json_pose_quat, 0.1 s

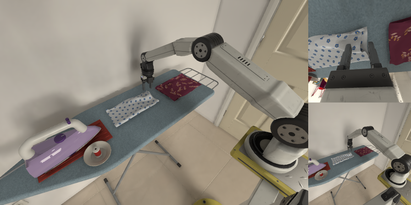R 724 12 931, 1 6 -100, -20 -98 -6, 36. Camera 173 426 1452, 56 -47 -68, -65 -76 0
{"arm": {"position": [0.724, 0.012, 0.931], "rotation": [0.028, -0.995, 0.100, -0.003], "gripper": 0.036}}

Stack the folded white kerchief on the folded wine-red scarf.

{"arm": {"position": [0.724, 0.012, 0.927], "rotation": [0.033, -0.994, 0.101, -0.004]}}
